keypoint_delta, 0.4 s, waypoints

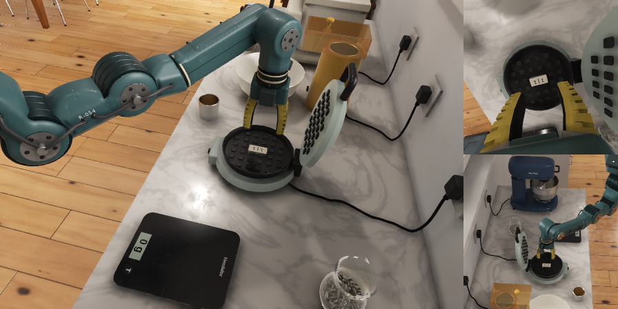R 107 489 590, 1 100 0, 97 -1 -23, 58. Base. Camera 622, 4 70 71, 100 -6 0

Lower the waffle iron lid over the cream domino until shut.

R499461500530504492507494497 B500500500
